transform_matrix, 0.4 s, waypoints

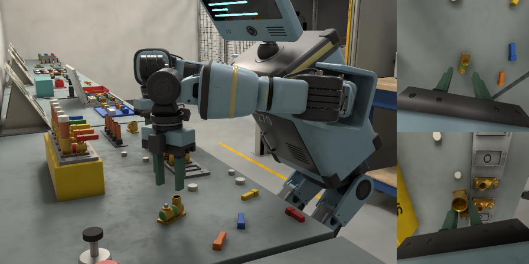R 529 1 94, 0 0 -100, -97 -24 0, 23. L 608 344 87, -1 0 -100, -50 87 0, 44. Base. Camera 877 1118 408, -39 -89 -25, -91 40 -1
right matrix: 0.239 -0.971 0.001 0.529 -0.971 -0.239 0.004 0.001 -0.004 -0.002 -1.000 0.094; gripper: 0.023
left matrix: -0.867 -0.499 -0.007 0.608 -0.499 0.867 0.001 0.344 0.005 0.004 -1.000 0.087; gripper: 0.044
base: 0.000 0.000 0.000

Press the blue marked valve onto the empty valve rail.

right matrix: 0.633 -0.774 -0.003 0.504 -0.774 -0.633 0.001 -0.063 -0.003 0.001 -1.000 0.094; gripper: 0.000
left matrix: -0.867 -0.499 -0.006 0.608 -0.499 0.867 0.001 0.344 0.005 0.004 -1.000 0.087
